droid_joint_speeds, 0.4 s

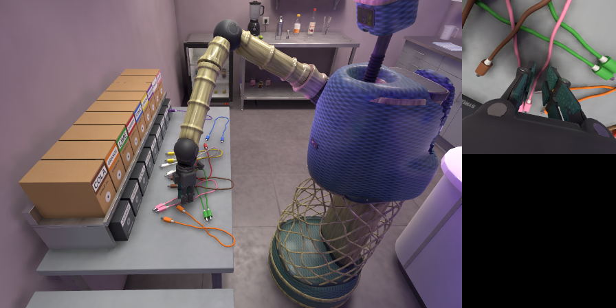R joints 122 7 41 98 -62 -43 48, 748 66 881, 12 5 -99, -35 94 0, 24. Torso joints 615. Base. Camera 675 780 1637, -12 -78 -61, -99 15 1

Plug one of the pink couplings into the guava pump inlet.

[-0.04, 0.00, -0.01, 0.00, -0.06, 0.03, 0.04, 0.52, 0.001, 0.000, 0.000, 0.000]
